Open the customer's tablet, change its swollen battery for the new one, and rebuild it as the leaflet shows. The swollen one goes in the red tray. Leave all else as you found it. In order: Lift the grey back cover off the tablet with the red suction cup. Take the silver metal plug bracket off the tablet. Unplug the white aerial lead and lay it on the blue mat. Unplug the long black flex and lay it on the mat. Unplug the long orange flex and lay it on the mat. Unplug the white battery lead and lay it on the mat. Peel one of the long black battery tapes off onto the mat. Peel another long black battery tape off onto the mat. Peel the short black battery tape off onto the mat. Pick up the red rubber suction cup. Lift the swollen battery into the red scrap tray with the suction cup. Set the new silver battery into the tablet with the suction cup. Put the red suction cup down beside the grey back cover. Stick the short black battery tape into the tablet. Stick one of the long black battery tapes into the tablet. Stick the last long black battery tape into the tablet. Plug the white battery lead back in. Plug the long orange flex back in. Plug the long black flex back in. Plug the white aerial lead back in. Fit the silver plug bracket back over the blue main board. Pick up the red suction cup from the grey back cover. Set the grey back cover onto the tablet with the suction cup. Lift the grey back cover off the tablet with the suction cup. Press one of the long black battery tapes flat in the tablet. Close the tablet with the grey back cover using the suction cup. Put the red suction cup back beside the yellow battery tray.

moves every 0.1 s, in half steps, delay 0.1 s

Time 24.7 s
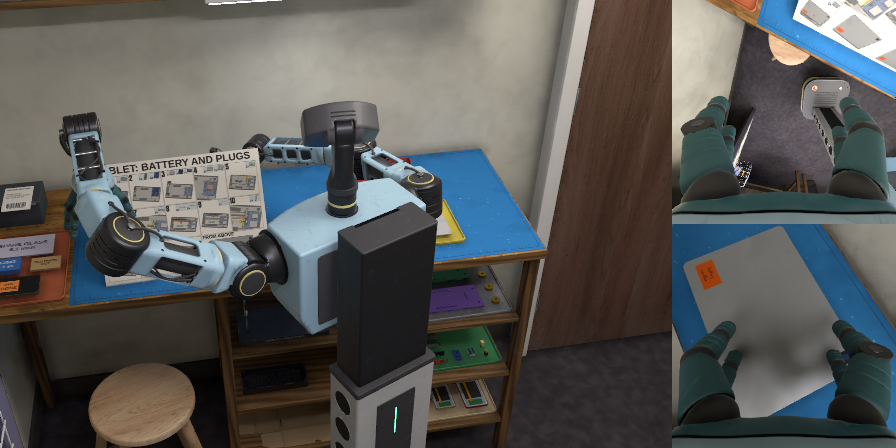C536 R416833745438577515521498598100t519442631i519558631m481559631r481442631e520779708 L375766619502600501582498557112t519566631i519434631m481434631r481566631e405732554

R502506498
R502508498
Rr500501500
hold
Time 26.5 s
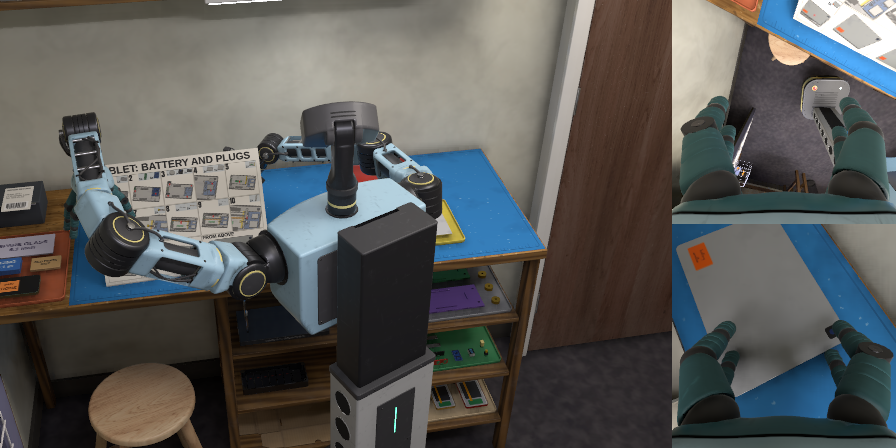C536 R426834747437577515522499598100t519442631i519558631m481557631r481438630e531779713 L375766619502600501582498557112t519566631i519434631m481434631r481566631e405732555

R535506508r500508502
R535506508
R535508508r500509502
R535508508502498498500
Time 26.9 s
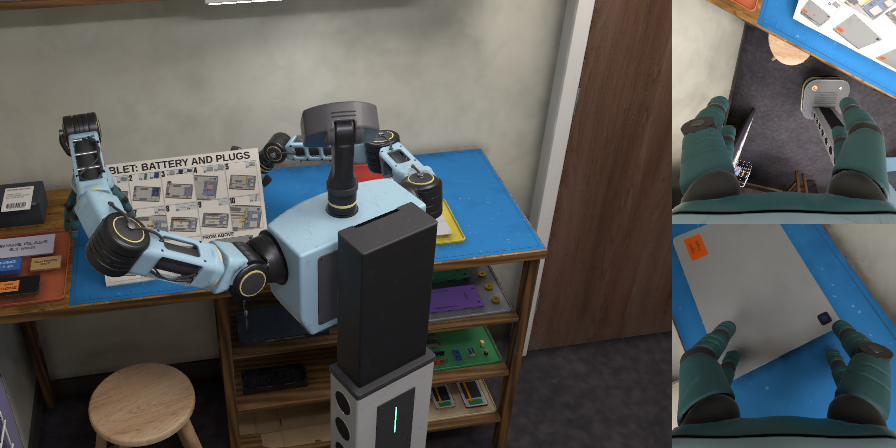C536 R431834748437576515522499598100t519442631i519558631m481558631r481439630e536778715 L375766619502600501582498557112t519566631i519434631m481434631r481566631e405732555

R531508508r500509503
R527508507r500510503
R521508506
hold
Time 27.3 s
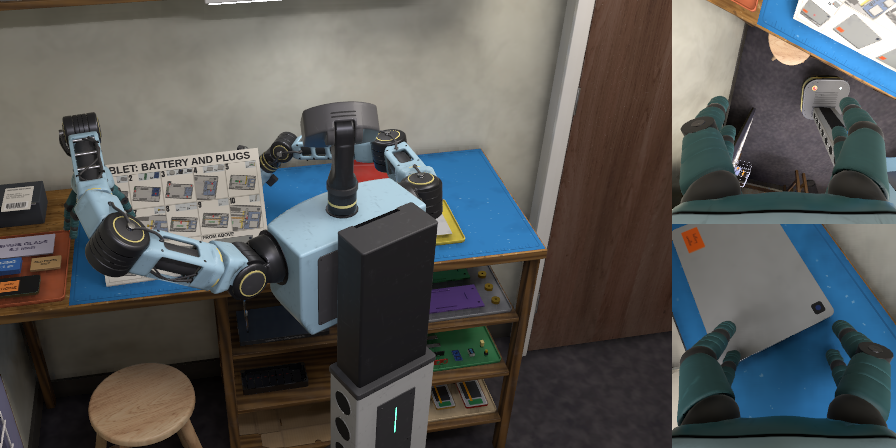C536 R434834749437576514522500598100t519442631i519558631m481558631r481440631e539778716 L375766619502600501582498557112t519566631i519434631m481434631r481566631e405732555

Rr500511503
hold
Rr500511502
Rr500512502
R504498501500500500500
R516488503504498499500
R529474507
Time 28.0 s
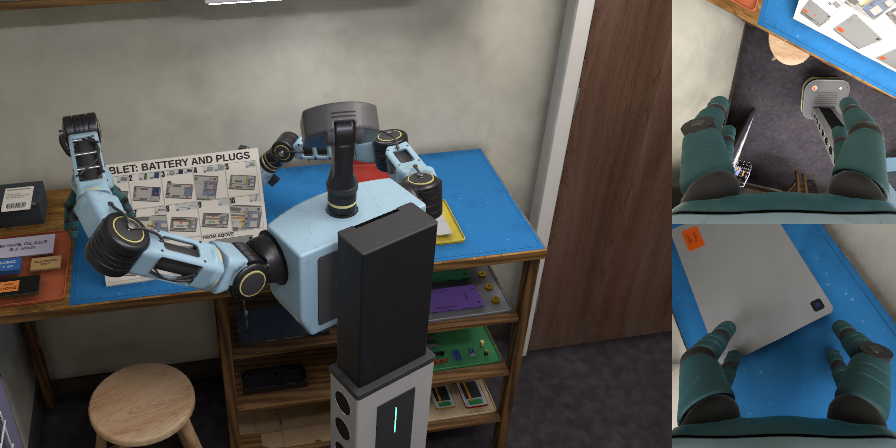C536 R435834749437577514522501598100t519442631i519558631m481558631r481443631e540778716 L375766619502600501582498557112t519566631i519434631m481434631r481566631e405732555

R544460506505500497500
R557450502499504496500r500496499
R568450496493512493500r500492499
R580458494486518489500r500492498
